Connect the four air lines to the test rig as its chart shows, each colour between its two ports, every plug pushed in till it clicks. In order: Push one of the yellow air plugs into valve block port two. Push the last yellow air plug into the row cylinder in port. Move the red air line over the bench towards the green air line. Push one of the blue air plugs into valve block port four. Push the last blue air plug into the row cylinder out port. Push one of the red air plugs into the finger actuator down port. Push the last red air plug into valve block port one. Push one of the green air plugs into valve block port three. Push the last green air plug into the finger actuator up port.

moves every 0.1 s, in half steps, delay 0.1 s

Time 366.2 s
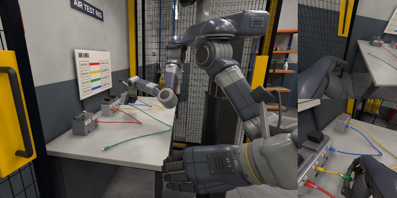C515 R456591538457590498525514596001t518535606i519556608m507546562r490543555l478542550e524557457 L524562327499569572600500502096t515512623i521394624m504394625r487393622l472396602e584554352

R454548559494494505500t502519489i504483488l501500500
R449540536496496504500t503521487i504481486
R457526518497498503500t502521486i504480485
R473514506t503521486
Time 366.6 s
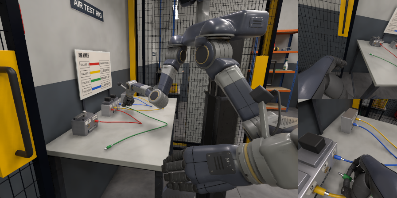C515 R447601552455589492521519596000t519536605i519556607m507546562r490543556l478542551e513560468 L524562327499570572600500502096t515512623i521394624m504394625r487393622l472396602e584554352

R487506501t502523485i505478484
R494502500
hold
R496502498499498501500
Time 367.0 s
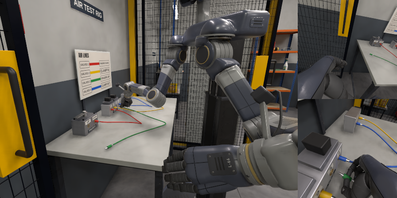C515 R445602553454589493521519596000t519536606i519556608m507546562r490543556l478542551e510559469 L525562327499569572600500502096t515512623i521394624m504394625r487393622l472396602e584554352

hold
hold
hold
hold
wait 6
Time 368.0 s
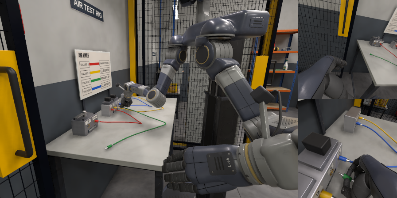C515 R444602553454588492521519596000t518536606i519556608m507546562r490543556l478542551e511559469 L525562327499569572600500502096t515512623i521394624m504394625r487393622l472396602e584554352

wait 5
R490498495
R485496492
R480496494
R485496498
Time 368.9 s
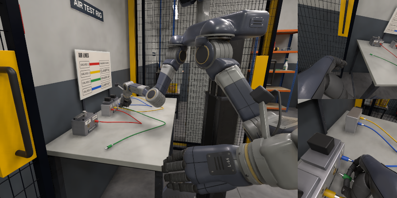C515 R442602552454588492520519596000t518536606i519556608m507546562r490543556l478542551e510559469 L524562327499570572600500502096t515512623i521394624m504394625r487393622l472396602e584554352

R490498501t502520488i504480487
R490498501t501515491i503484490m500500499r499501498l500501499
R491498502499498499500t500511494i502488493
R491496502499496496500t502513493i503486492r500500499
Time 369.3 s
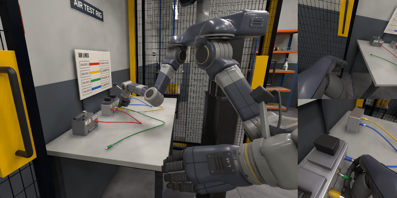C515 R440601552454589492520520596000t518536606i519557608m507546562r490544555l478542550e508558469 L525562327499569572600500502096t515512623i521394624m504394625r487393622l472396602e584554352

R491496502498494486500t502516491i502484489m500500501r500499501l500499500
R491494502495490477500t504519489i502482488
R493494504494488476500t505521487i505480486
R493494504494490479500t505522486i505478484l501500501
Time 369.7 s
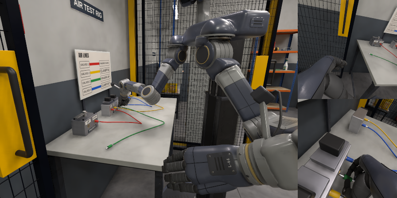C515 R440601552466593487518520596000t516536606i518556608m507546562r490543555l478542550e503556471 L525562327499569572600500502096t515512623i521394624m504394625r487393622l472396602e584554352

R491494505496494487500t505523485i505477483
R490496504
R489498502
R487500501
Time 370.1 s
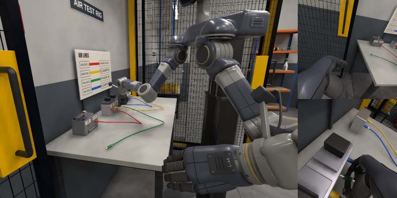C515 R440600553475595484516520597000t515536606i519556608m507546562r490543556l478542551e498553474 L525562327499569572600500502096t515512623i521394624m504394625r487393622l472396602e584554352

R484498501
R483498502
hold
hold
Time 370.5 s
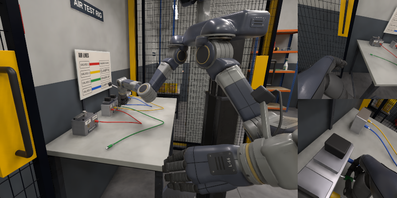C515 R440600553475595484517520596000t513536606i519556608m507546562r490543556l478542551e497553474 L525562327499569572600500502096t515512623i521394624m504394625r487393622l472396602e584554352

Rt509523485i505478483
hold
hold
hold
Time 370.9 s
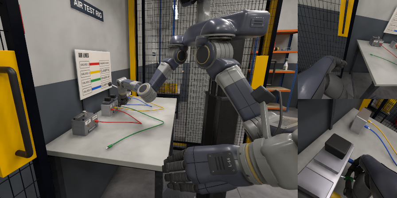C515 R440600553475595484517520596000t513536606i519556608m507546562r490543556l478542551e497553474 L525562327499569572600500502096t515512623i521394624m504394625r487393622l472396602e584554352

hold
hold
R497498497501500504500
R506500495502502511500t510523484
R512504495503506519500
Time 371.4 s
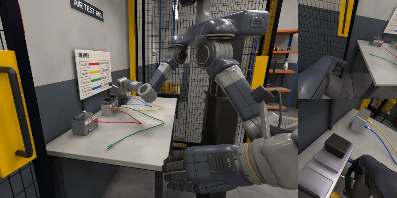C515 R440600553472595485516520597000t515536606i519556608m507546562r490543556l478542551e498553474 L525562327499570572600500502096t515512623i521394624m504394625r487393622l472396602e584554352

R511506498505510526500
R510504499505510523500t505520488i504481487
R506502500503506519500t504516491i503485491m500500499r500501498l500501499
R504502502502504511500t503512494i502489494
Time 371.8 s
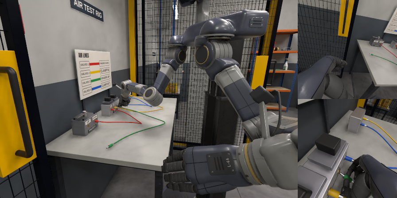C515 R441601552456589490519520596000t519535606i519556608m507546562r490543556l478542551e506557470 L525562327499570572600500502096t515512623i521394624m504394625r487393622l472396602e584554352

R503502503r500500499
Rl500499500
hold
hold
hold
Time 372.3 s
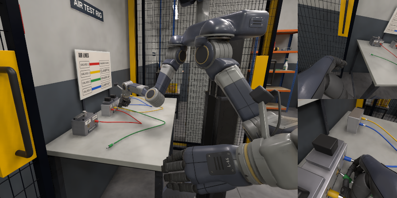C515 R441601552453588492520520596001t520535606i519556609m507546561r490543555l477542550e509559469 L524562327499570572600500502096t515512623i521394624m504394625r487393622l472396602e584554352

R500500500
R501502499
hold
R503500503
hold
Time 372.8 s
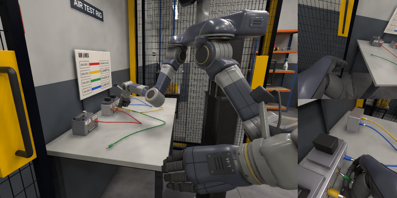C515 R441602552453588492520520596001t520535606i519556609m507546561r490543555l477542550e509559469 L524562327499569572600500502096t515512623i521394624m504394625r487393622l472396602e584554352

hold
hold
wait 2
Rt500512494i502489493m500500501r500500501l501500501
hold
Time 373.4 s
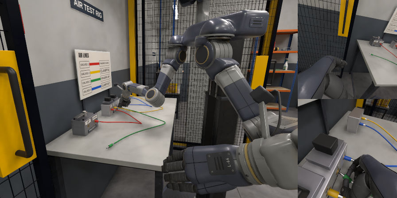C515 R441601552453588492520520596001t520535606i519556609m507546561r490543555l477542550e509559469 L524562327499569572600500502096t515512623i521394624m504394625r487393622l472396602e584554352

hold
R500498503
R497498503
R493500504
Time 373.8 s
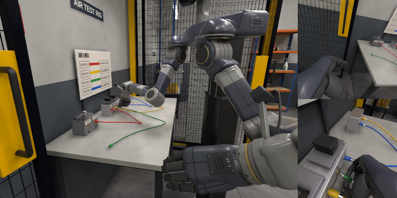C515 R441601552453588492520520596001t519535606i518556609m507546562r490543556l478542551e509559469 L524562327499569572600500502096t515512623i521394624m504394625r487393622l472396602e584554352

R491500505499498499500
R494498505499496496500
R497496506499492493500t502514493i502488492
R500496506496486487500t502512494i502488493
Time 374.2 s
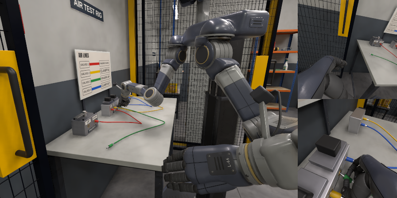C515 R439601553455589491519520596001t518535606i518556609m507546562r490543556l478542551e507558470 L525562327499569572600500502096t515512623i521394624m504394625r487393622l472396602e584554352

R500494506495482483500t502514492i502486490
R495494507495480483500t501516491i498482487
R497494506495482483500t502518489i499480484
R501498507495484486500t503520487i504479484
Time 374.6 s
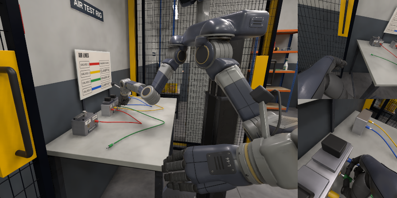C515 R440600553467593484510520597001t519536606i520557609m507546562r490543556l478542551e502556474 L525562327499569572600500502096t515512623i521394624m504394625r487393622l472396602e584554352

R501498507496488490500t503518489i504482487
R500498506t503521487i505480485
Rt503523485i505479484
Rt503524484i506478482
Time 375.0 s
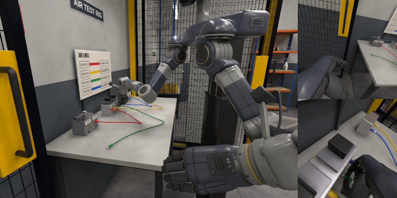C515 R440600554477595480504522598000t519535606i518556609m507546562r490543556l478542551e498555476 L525562327499569572600500502096t515512623i521394624m504394625r487393622l472396602e584554352

hold
hold
R498500504
R496500504
R494500505
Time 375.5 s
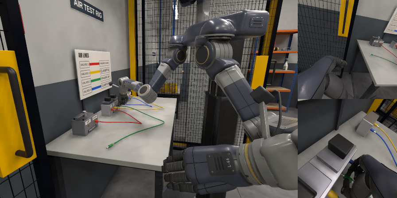C515 R440600554477595480504522598000t519536606i518556609m507546562r490543556l478542551e498555476 L525562327499569572600500502096t515512623i521394624m504394625r487393622l472396602e584554352

R493500507
hold
hold
R496502504
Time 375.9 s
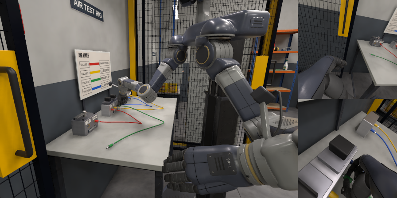C515 R439600554477595480504521598000t519536606i518556609m507546562r490543556l478542551e498554477 L525562327499569572600500502096t515512623i521394624m504394625r487393622l472396602e584554352

hold
hold
R498500504
R503500503
R504500502
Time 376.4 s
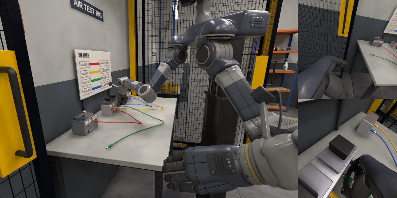C515 R439600554477595480504521598000t519536606i518556609m507546562r490543556l478542551e498554476 L525562327499569572600500502096t515512623i521394624m504394625r487393622l472396602e584554352

R506498500
Rt502522485i505479483
R503498500t501518489i504482487
R500498500t501514492i503485490m500500499r500500499l500500499
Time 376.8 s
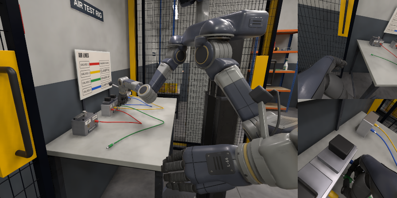C515 R439600554477595480504522598000t519536606i518556609m507546562r490543556l478542551e498555476 L524562327499570572600500502096t515512623i521394624m504394625r487393622l472396602e584554352

R499498501t501512493i503487491
R496498501t501515491i503485489
R494498503t502517490i504483488m500500501l501500501
Rt501515492i503485490
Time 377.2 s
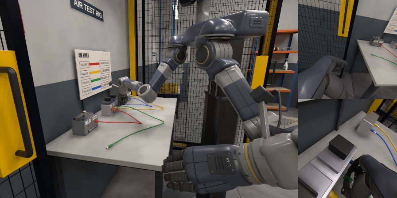C515 R439599554477595480504522598001t519535606i518556609m507546562r490543555l478542550e498554476 L525562327499570572600500502096t515512623i521394624m504394625r487393622l472396602e584554352

Rt502517490i504483488
Rt502520488i504481486
R496500501t503522486i505479484
Rt503524484i506477482
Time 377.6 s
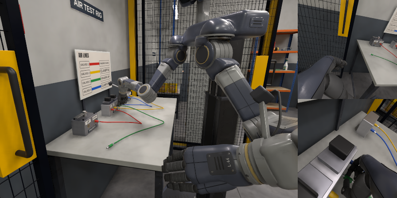C515 R439599554477595480504522598000t518536606i518556609m507546563r490543555l478542551e498554476 L525562327499570572600500502096t515512623i521394624m504394625r487393622l472396602e584554352

R499500501
R503500500t503523484
hold
R506502500
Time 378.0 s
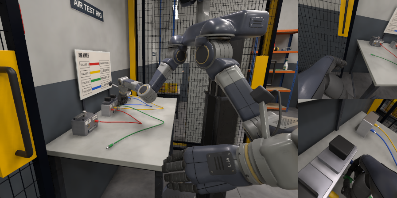C515 R439599554476595480504522598000t518536606i518557609m507546563r490543555l478542551e498554476 L524562327499570572600500502096t515512623i521394624m504394625r487393622l472396602e584554352

R506504500
R504504502
R500504503
R498504504
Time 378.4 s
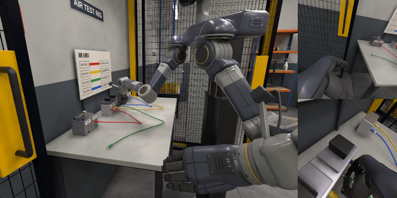C515 R439600554476595480504521598000t519536606i518556609m507546563r490543555l478542551e498555476 L525562327499569572600500502096t515512623i521394624m504394625r487393622l472396602e584554352

R496504504
R493504504
hold
hold
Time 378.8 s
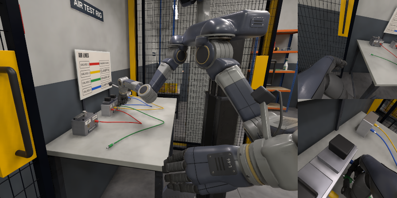C515 R439600554477595480504521598000t519536606i518556609m507546563r490543555l478542551e498554476 L525562326499569572600500502096t515512623i521394624m504394625r487393622l472396602e584554352

hold
R506506500497504506500
R517506498498510513500
R524510497501516518500e532512476
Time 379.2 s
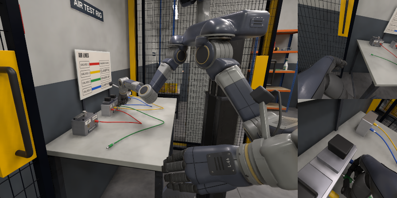C515 R439600553473594481506521598000t519536606i518556609m507546563r490543555l478542551e499555476 L524562327499569572600500502096t515512623i521394624m504394625r487393622l472396602e584554352

R524510497502522523500e538514473
R516506499502522523500t502522485i505479483
R508506500502518517500t502523484i505478483
R504504502501510510500t502521486i505479485
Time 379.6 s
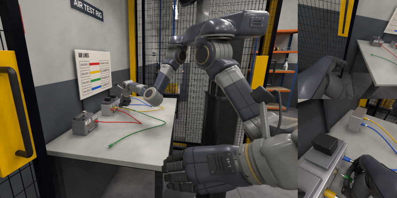C515 R442601553456589488517521596000t518536606i519556609m507546563r490543555l478542551e507558471 L525562327499569572600500502096t515512623i521394624m504394625r487393622l472396602e584554352

R503502503500504503500t502519489i504481487
Rt503521487i505479485
Rt503523485i505477483
R503500500500500500500t503524483i505476481
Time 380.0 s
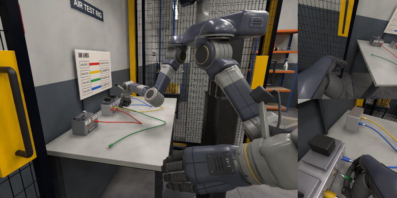C515 R442602553454588490520521596000t518536607i519556609m507546563r490543555l478542551e508558470 L524562327499570572600500502096t515512623i521394624m504394625r487393622l472396602e584554352

R503498500506498497500
R504498502512494495500
R503496500514492495500t503523485i505478483
R501496501514494495500t502519489i504481487m500500499l500500499
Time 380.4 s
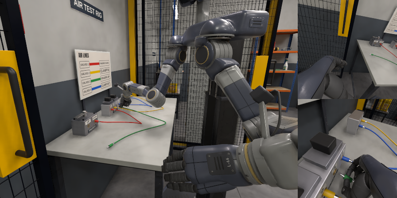C515 R443602553457590494517514597000t518536606i519556609m507546563r490543555l478542551e510559469 L524562327499570572600500502096t515512623i521394624m504394625r487393622l472396602e584554352

R501496501510496496500t502515492i503485491m500500498r499501499l500501499
Rt502512493i503487492m500500499
R501500501
Rm500500501r500500501l500499501
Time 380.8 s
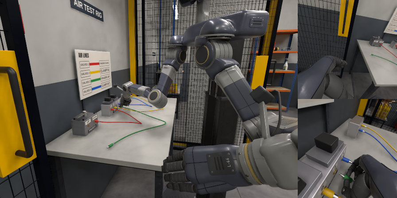C515 R443601553459591499515508599001t518535607i518556609m507546561r489544555l478543550e513561469 L524562327499569572600500502096t515512623i521394624m504394625r487393622l472396602e584554352

hold
R497500503
R491502505
R490502507
R491500505
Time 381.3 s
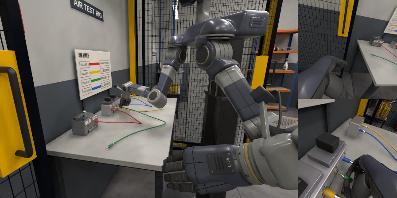C515 R442601553459591499515508599001t518535607i518556609m507546562r490544556l477542551e512560469 L525562327499569572600500502096t515512623i521394624m504394625r487393622l472396602e584554352

R491500502
R491500502
R494498505499500499500
R494496505499500496500
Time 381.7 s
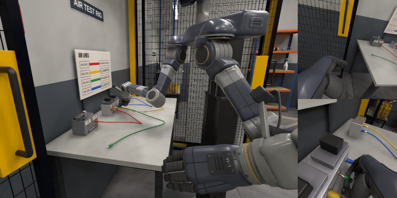C515 R440601554459591499515508599001t518535607i518556609m507546562r490544556l477542551e510560470 L524562327499569572600500502096t515512623i521394624m504394625r487393622l472396602e584554352

R494496503496500487500t502516492i503485491l501500500
R496494501495500480500t503518490i504483489
R497494503495498477500t503520488i504481487
R497494503497498479500t504522486i505479484
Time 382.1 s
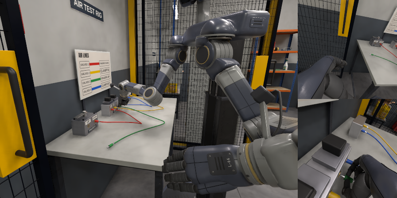C515 R440601554468595497516509598001t517535606i519556609m507546562r490544556l478542551e505557471 L525562327499569572600500502096t515512623i521394624m504394625r487393622l472396602e584554352

R496496501496500487500t504524484i505477482
R494498503499500496500t505525483
hold
hold
